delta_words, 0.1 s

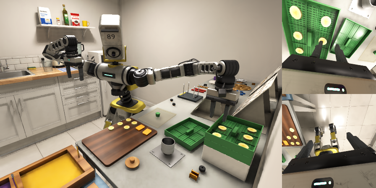R -400 224 896, 0 100 0, -83 0 55, 110. L 333 314 573, 0 100 0, -72 0 69, 40. Base. Camera 486, 0 35 94, 100 0 0

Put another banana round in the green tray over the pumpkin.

R right 0 L left 46 up 1 away 15 tipaway 0 B500500500
